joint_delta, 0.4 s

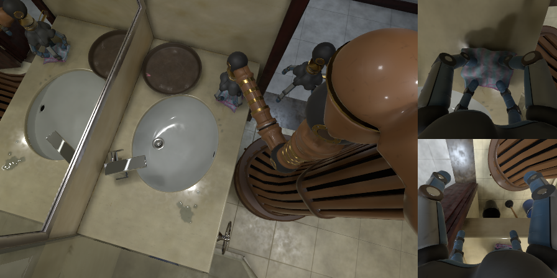R joints -35 -22 4 127 2 -105 -58, 324 -106 875, 0 0 -100, 0 100 0, 195, tips 0 -110 179, 109 0 179, 0 109 179, -109 0 179. L joints 23 -8 -30 106 -4 -99 93, 481 171 821, 0 0 -100, -5 -100 0, 72, tips 0 47 178, 44 0 178, 1 -45 177, -46 -1 177. Torso joints 547. Camera 50 549 1955, 24 -14 -96, -49 -87 1

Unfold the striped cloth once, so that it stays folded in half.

R500501500500500500500500i500500500m500500500r500500500 L497478494513492504534502t500501501i500500500m499499501r497501502
